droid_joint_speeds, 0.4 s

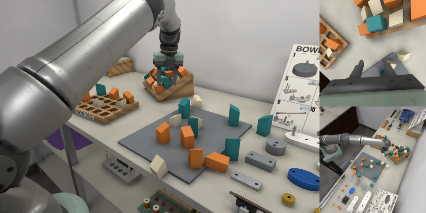R joints 60 60 36 52 -26 72 -24, 546 -481 123, 10 5 -99, -16 -98 -7, 54. Torso joints 544. Base. Camera -256 -128 406, 85 -34 -41, -38 -92 -4

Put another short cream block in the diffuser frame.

[0.08, 0.05, -0.21, -0.11, -0.05, 0.07, 0.15, 0.51, 0.000, 0.000, 0.000, 0.000]
